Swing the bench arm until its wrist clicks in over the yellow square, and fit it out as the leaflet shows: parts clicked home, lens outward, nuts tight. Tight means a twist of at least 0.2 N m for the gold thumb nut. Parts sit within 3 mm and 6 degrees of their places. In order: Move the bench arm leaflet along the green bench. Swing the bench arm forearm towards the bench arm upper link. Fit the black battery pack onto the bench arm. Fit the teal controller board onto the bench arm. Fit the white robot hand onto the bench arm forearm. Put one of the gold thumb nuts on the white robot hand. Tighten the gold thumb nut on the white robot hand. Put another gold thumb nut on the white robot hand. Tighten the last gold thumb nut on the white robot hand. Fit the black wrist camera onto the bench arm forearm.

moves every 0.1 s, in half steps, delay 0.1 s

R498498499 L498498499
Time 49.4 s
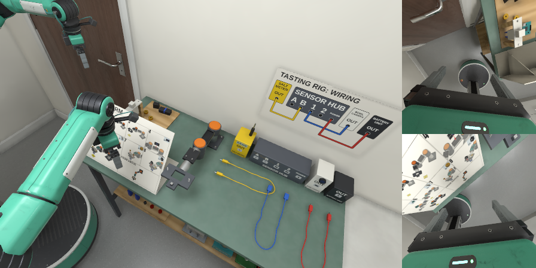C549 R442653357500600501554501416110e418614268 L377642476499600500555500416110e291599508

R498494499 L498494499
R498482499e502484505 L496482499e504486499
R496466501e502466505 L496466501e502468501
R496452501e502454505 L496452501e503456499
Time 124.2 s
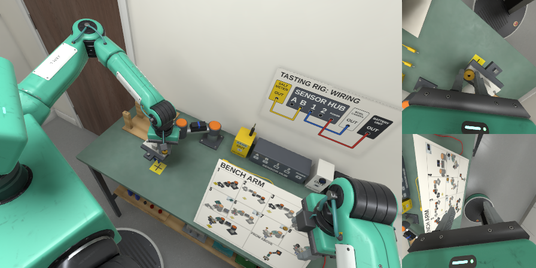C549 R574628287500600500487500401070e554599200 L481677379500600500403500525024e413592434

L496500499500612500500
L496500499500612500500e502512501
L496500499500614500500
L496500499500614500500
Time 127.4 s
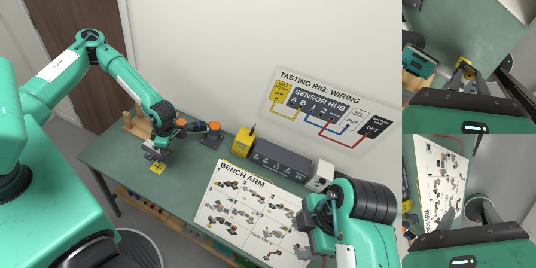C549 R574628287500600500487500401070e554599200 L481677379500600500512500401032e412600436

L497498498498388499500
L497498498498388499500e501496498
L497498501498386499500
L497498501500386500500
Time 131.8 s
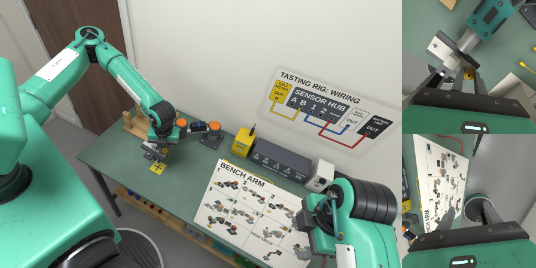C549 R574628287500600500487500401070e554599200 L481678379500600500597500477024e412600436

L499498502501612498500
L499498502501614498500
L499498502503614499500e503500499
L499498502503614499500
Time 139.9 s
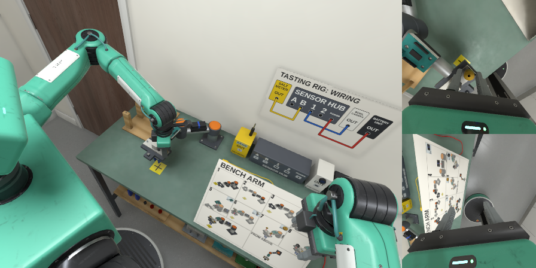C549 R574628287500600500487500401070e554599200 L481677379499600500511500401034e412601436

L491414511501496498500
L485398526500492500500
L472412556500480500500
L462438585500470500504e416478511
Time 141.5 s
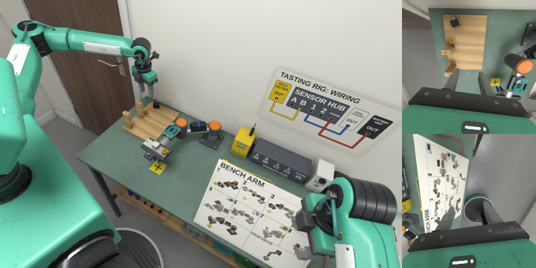C549 R574628287500600500487500401070e554599200 L451663454500600500584500446046e359602438

L466564576503474499500e494520501
L476572558503480499503
L482576541503486499500
L488578528500490500500
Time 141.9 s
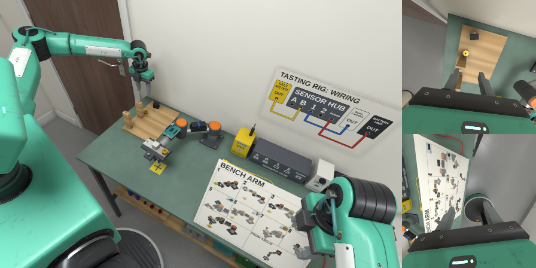C549 R574628287500600500487500401070e554599200 L444677469500600500593500463049e358607439

L492580519500494500500
L495584511503496499500
L495574504
L497558501e517518504
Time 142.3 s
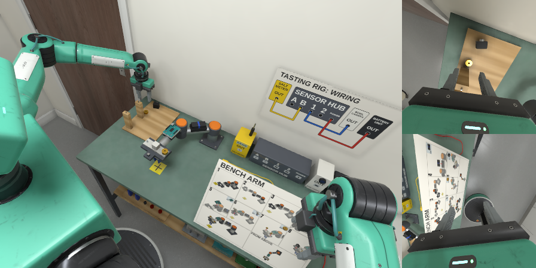C549 R574628287500600500487500401070e554599200 L443695473500600500594500467049e360614440

L498532499e517506504
L499508497
hold
hold
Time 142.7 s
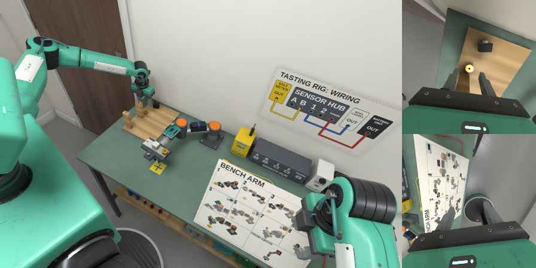C549 R574628287500600500487500401070e554599200 L442701473500600501594500467049e361614440

hold
hold
L501498498
hold
hold
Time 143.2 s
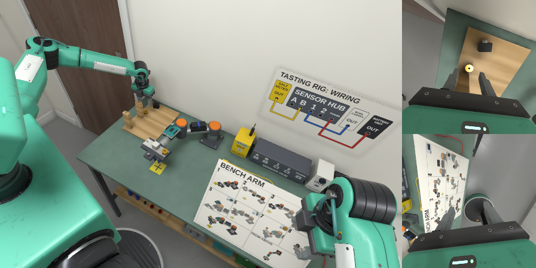C549 R574628287500600500487500401070e554599200 L443701473500600501594500467049e362614440

hold
L499508497498500499494
L499520497
L499536497497502501500
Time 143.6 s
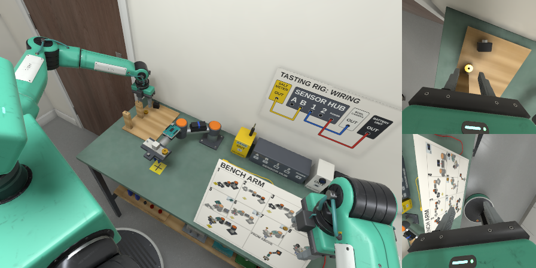C549 R574628287500600500487500401070e554599200 L443703473500600500594500466043e362615440

L499544497
L498542499
L498534499
L498522499
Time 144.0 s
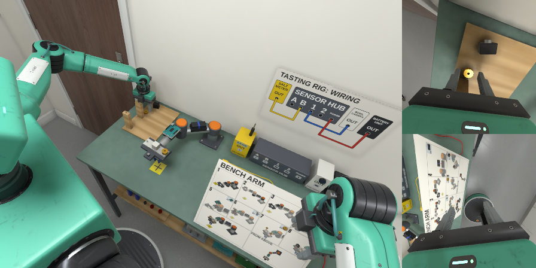C549 R574628287500600500487500401070e554599200 L443712473500600499594500466043e365619440

L497516498
L498508499
L498504499501500498460
L498502499500500500460
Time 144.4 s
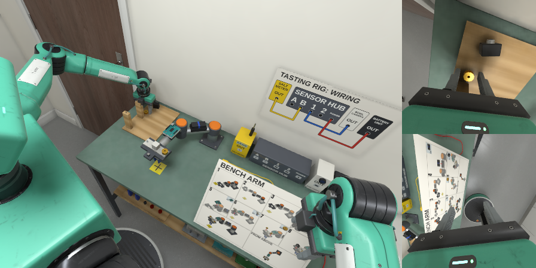C549 R574628287500600500487500401070e554599200 L443714473500600499594500466035e365620440

L498500499500500500465
hold
hold
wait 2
L498468499
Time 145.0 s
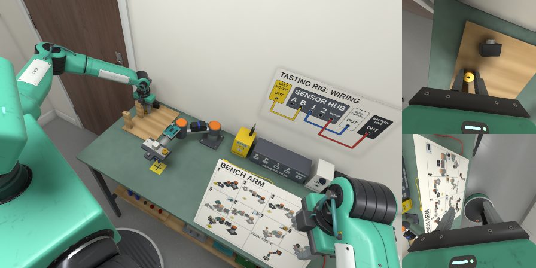C549 R574628287500600500487500401070e554599200 L443715473500600499594500466024e365620440

L498434499
L499400497500498500500
L498382492500494500500e483452496
L501372484500484500500
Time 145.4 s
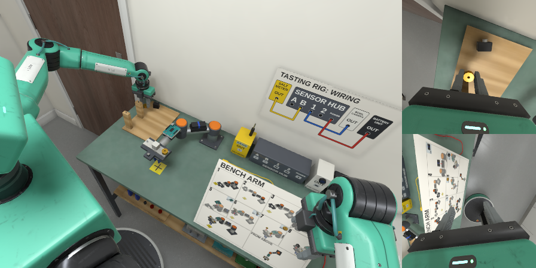C549 R574628287500600500487500401070e554599200 L443699473500600500594500467024e362616440

L503372473499472502500
L506380458499452502500
L512388443498436499500
L512408431498424499500e496464495
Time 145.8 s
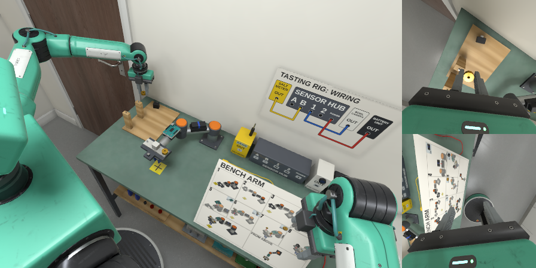C549 R574628287500600500487500401070e554599200 L444673466500600500600500493024e357606438

L513424427498418499500e501466496
L514442425498416499500e507472497
L515456426497416501500e508476498
L515464426498414499500
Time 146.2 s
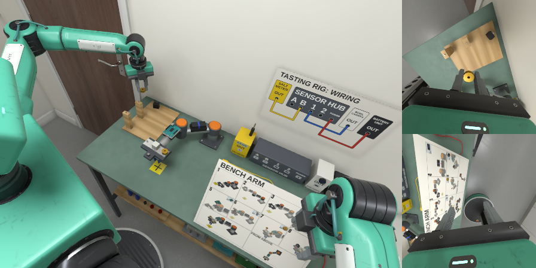C549 R574628287500600500487500401070e554599200 L448657449501600500582499557024e356598437

L514472425498414499500
L513476427498416499500
L513480427498416499500e522478500
L513484427498416499500e523470498
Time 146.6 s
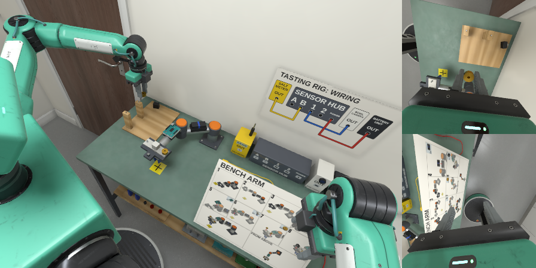C549 R574628287500600500487500401070e554599200 L451652433501600500533500594024e359594437

L514484425498414499500
L514484425498414499500
L514486425498414499500
L513488427498416499500
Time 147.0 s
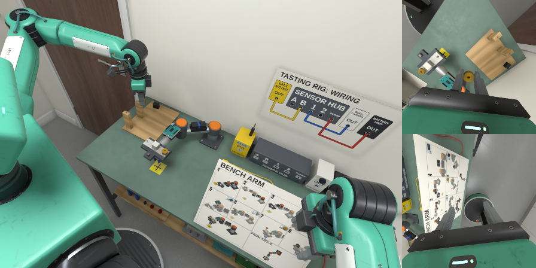C549 R574628287500600500487500401070e554599200 L455649417501600501471500596024e364588437

L513490427498416499500e539466495
L514498428498416499500e545464494
L513510427498414499500e550468493
L512530431497420501500
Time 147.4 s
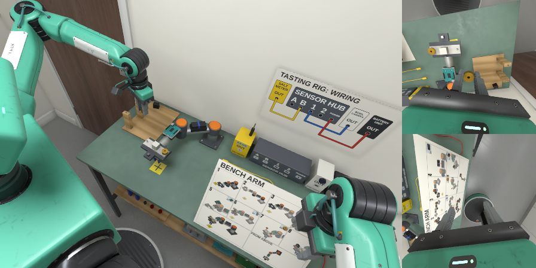C549 R574628287500600500487500401070e554599200 L458649402500600501420500560024e373581435

L510550437498426499500
L508568452500444500500
L504578469500464500500
L500576486498482499500e533526508
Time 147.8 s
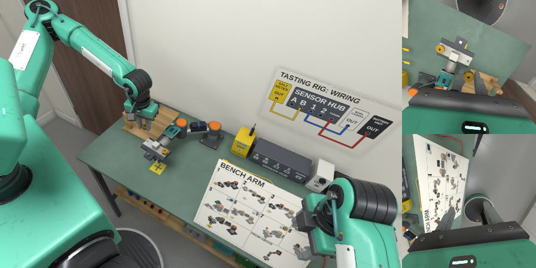C549 R574628287500600500487500401070e554599200 L461663392499600501403499522024e384582436

L497564493498492499500
L497536498
hold
hold
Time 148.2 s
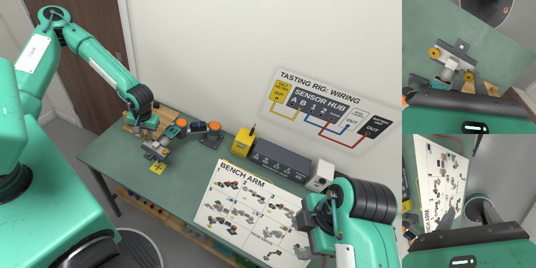C549 R574628287500600500487500401070e554599200 L461672391500600500402500519024e387586437

hold
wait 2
L494500501
hold
hold
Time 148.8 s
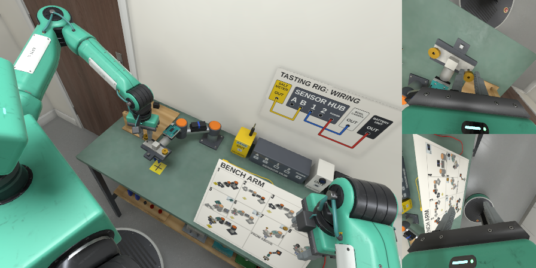C549 R574628287500600500487500401070e554599200 L461672391500600500402499519024e387586437

L497498501
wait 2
L498504499
L498510499
L498510499
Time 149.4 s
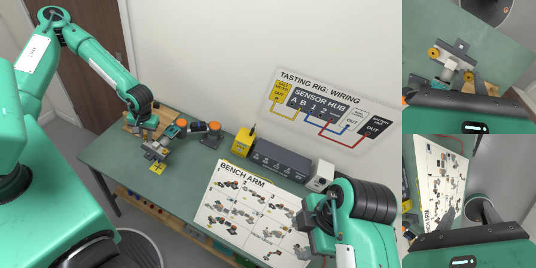C549 R574628287500600500487500401070e554599200 L461672391500600500402499519024e387586437

L498508499
L497506501
L497504501
L497504501
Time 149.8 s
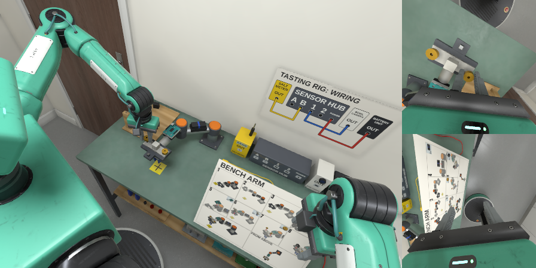C549 R574628287500600500487500401070e554599200 L461674391499600500402499519024e388587437

L498506499
L498508499
L497510501
hold
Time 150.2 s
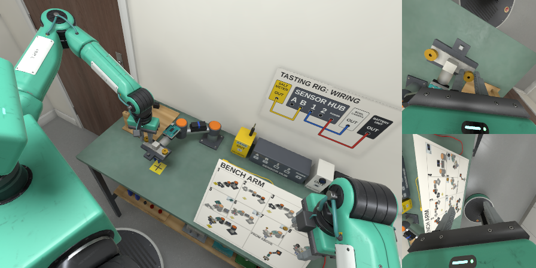C549 R574628287500600500487500401070e554599200 L461676391499600500402499519024e389588438

L497502501
hold
hold
L497500501501550498500
L494500501501600498500e493508503
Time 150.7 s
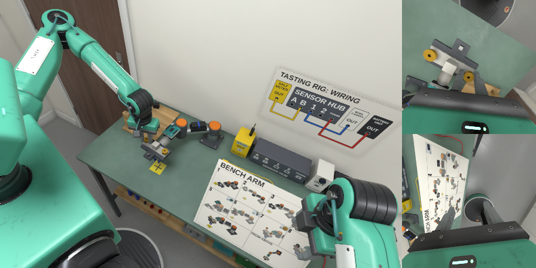C549 R574628287500600500487500401070e554599200 L461677391500600500405500532024e388589438

L493500503500620500500
L495500504500620500500e494506501
L495500504500622500500
L497500505503620499500e496506502
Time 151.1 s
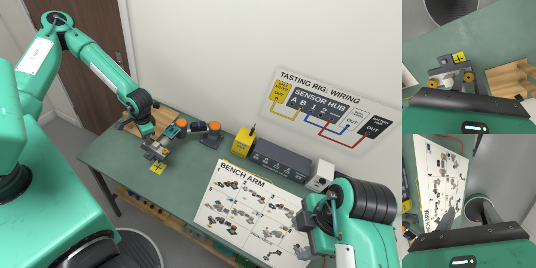C549 R574628287500600500487500401070e554599200 L460677391500600500465500594024e387590438

L497500505503622499500
L497500505502622501500e498508503
L499500504502624501500
L499500504500624500500e503502499
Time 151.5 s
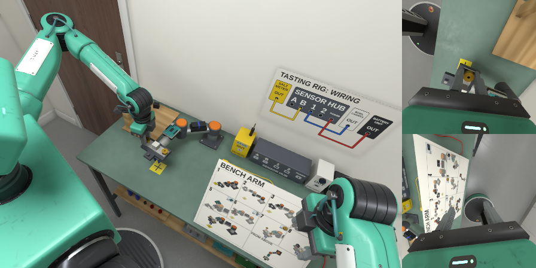C549 R574628287500600500487500401070e554599200 L460677392500600500552500586024e386592439

L501500503500622500500
L501500503501620498500
L502500501501622498500e504508501
L502500501503622499500
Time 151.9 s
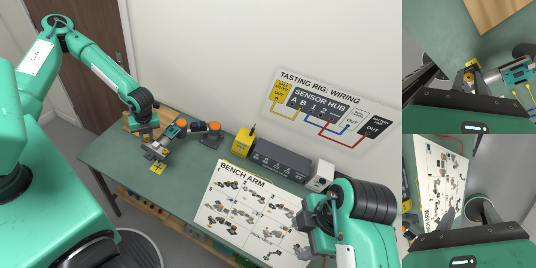C549 R574628287500600500487500401070e554599200 L461677393500600499597500524024e386593439

L501500498503624499500
L501500498500622500500e507506500
L501500498500622500500
L499500497502620501500
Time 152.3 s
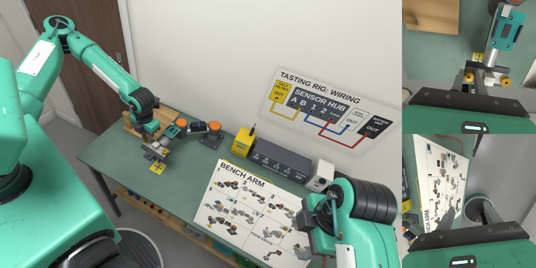C549 R574628287500600500487500401070e554599200 L462677393500600499571500430024e387594439

L499500497502620501500e506502502
L498500496502620501500
L498500496503624499500
L498500496501614498500e506504499
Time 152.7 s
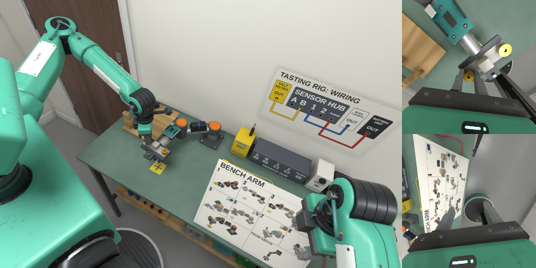C549 R574628287500600500487500401070e554599200 L462677392499600500491500400024e387595440

L497500498500574500500
hold
hold
hold
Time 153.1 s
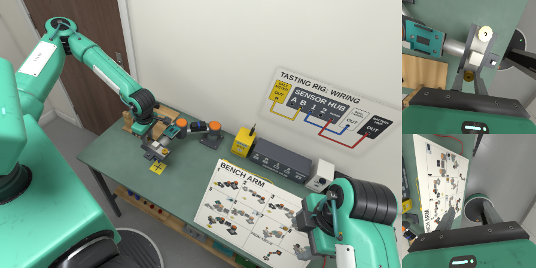C549 R574628287500600500487500401070e554599200 L462677391499600500459500409024e388595440

L493500503500454500510
L491500503500408500508
L490500501500388500500e498496499
L494498501500386500500e501490498
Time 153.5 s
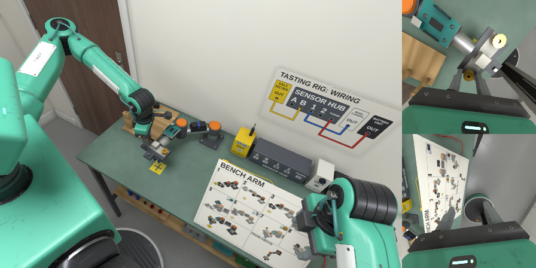C549 R574628287500600500487500401070e554599200 L461677392499600500511500401032e387595440

L497498501498386499500
L498498499498388499500
L497498498500386500500e503494499
L496498499500386500500
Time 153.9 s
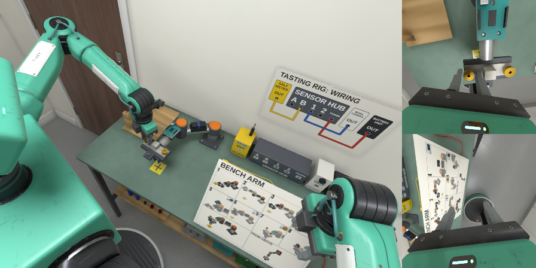C549 R574628287500600500487500401070e554599200 L461677392499600500575500434032e386595440

L497498501498386499500e502494497
L498500499498386499500
L498500499500388500500
L497500501500388500500e503494499
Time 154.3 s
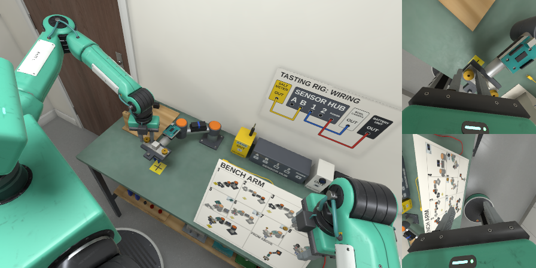C549 R574628287500600500487500401070e554599200 L461677392500600499598501521032e387593439

L497498501501386498500
L496498499499386497500
L497498498498386499500e501494498
L497498501498388499500
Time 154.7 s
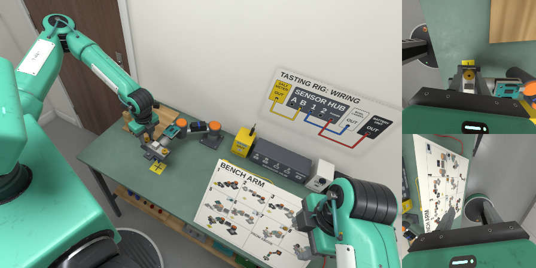C549 R574628287500600500487500401070e554599200 L461677392500600500549500587032e387592439

L497498501500388500500
L497500501500386500500e503494499
L498500499500386500500
L498498499498386499500e504492498
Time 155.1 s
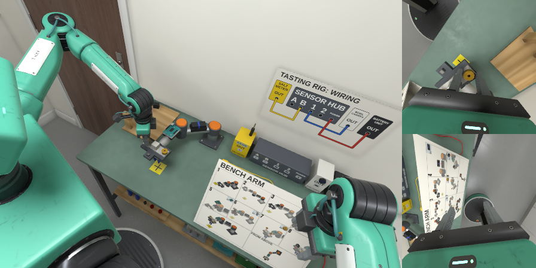C549 R574628287500600500487500401070e554599200 L461677392500600500469500595032e388591439

L496498499498386499500
L496498499500388500500
L497500501500388500500e507492497
L497500501500388500500
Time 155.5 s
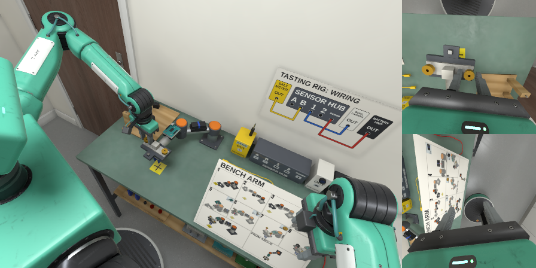C549 R574628287500600500487500401070e554599200 L461677392500600500409500540032e388589438

L497498501498386499500
L498498499498386499500e504492498
L497498501500386500500
L496498499500402500468
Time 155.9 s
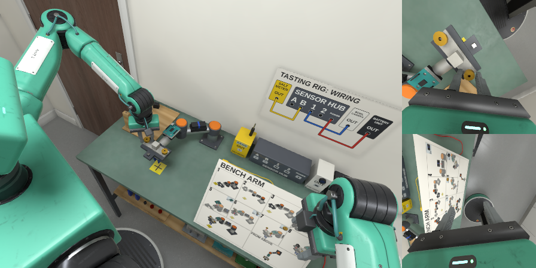C549 R574628287500600500487500401070e554599200 L461677392500600500409500459032e388587438

L497500498500480500500
L498500499500564500500e502502501
L497500501500606500500
L497500501500614500500
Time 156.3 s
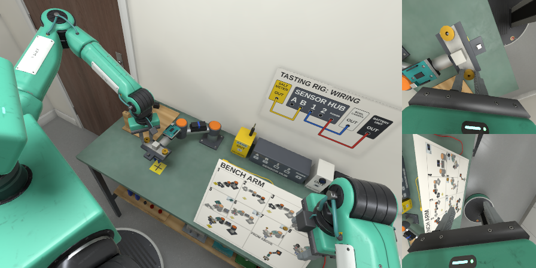C549 R574628287500600500487500401070e554599200 L461677392500600500402500481024e388588438

L497500501503614499500e499506502
L497500501503612499500
L497500501502614501500
L497500501500614500500e499506502
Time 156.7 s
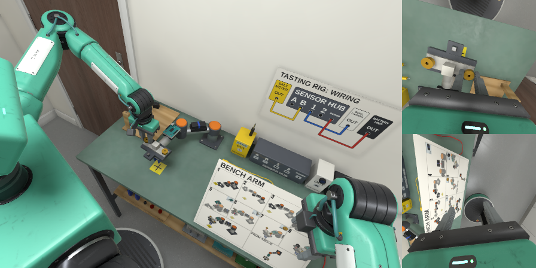C549 R574628287500600500487500401070e554599200 L461677392500600500421500561024e388590438

L497500501500612500500
L497500501502614501500
L497500501502614501500e501508503
L497500501500612500500
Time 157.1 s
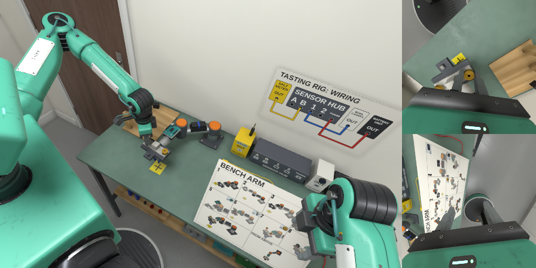C549 R574628287500600500487500401070e554599200 L461677392500600500492500600024e387591439

L497500501501612498500e500504500
L497500501501612498500
L497500501502612501500
L497500501502614501500e501504503
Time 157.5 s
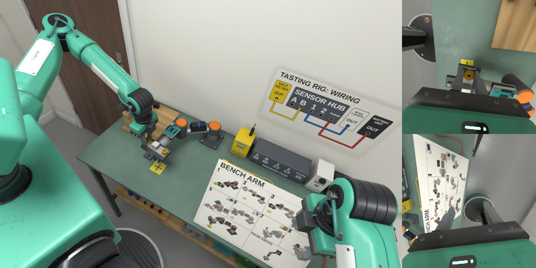C549 R574628287500600500487500401070e554599200 L461677392500600500568500573024e387593439

L497500501501612498500
L497500501501614498500
L497500501500612500500e506504499
L497500501502614501500
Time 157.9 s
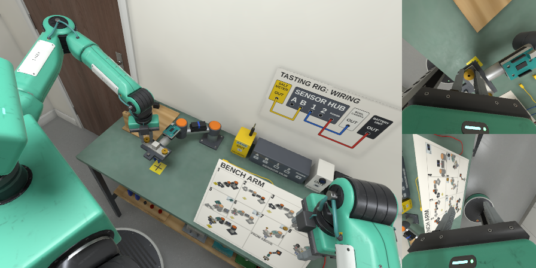C549 R574628287500600500487500401070e554599200 L461677392500600499600500499024e387593439

L497500501503614499500
L497500501500612500500e503502499
L497500501500612500500
L497500501503614499500
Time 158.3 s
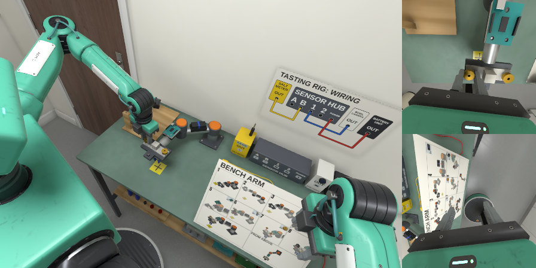C549 R574628287500600500487500401070e554599200 L461677392500600499567500425024e387594439

L498500499503614499500
L498500499502614501500e507502500
L497500501502614501500
L497500501502606501500
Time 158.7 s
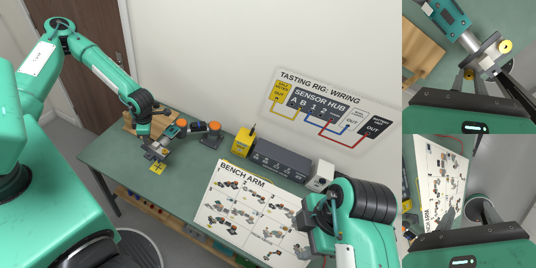C549 R574628287500600500487500401070e554599200 L461677392499600500488500401024e387595440

L497500501500564500500e503502499
L497500501501524498500
hold
hold
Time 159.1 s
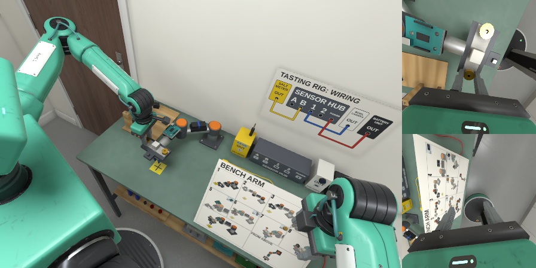C549 R574628287500600500487500401070e554599200 L461677392500600500460500408024e387595440

L497500501500454500510
L497500501500408500507e503498499
L497500501500390500500
L498498499498388499500e501494498
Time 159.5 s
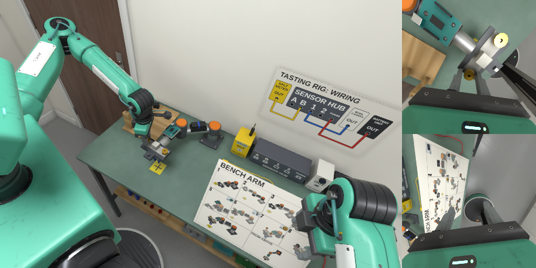C549 R574628287500600500487500401070e554599200 L461677392499600500502500400031e387595440

L498498499499388497500
L497498501501386498500
L496498499500386500500e503496499
L498498499498388499500
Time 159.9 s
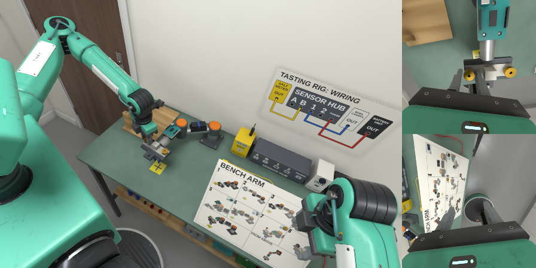C549 R574628287500600500487500401070e554599200 L461677392500600500582501443031e387594439

L498498499498388499500e504494498
L497500501498386499500
L497498501498388499500
L496500499498388499500e501496498
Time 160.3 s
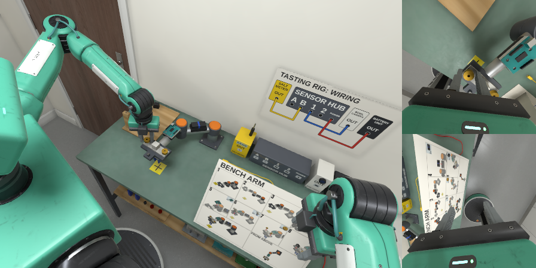C549 R574628287500600500487500401070e554599200 L461677392500600500598500522031e387594439

L496500499500386500500
L498498499500386500500
L498498499498386499500e501492498
L497498501498386499500
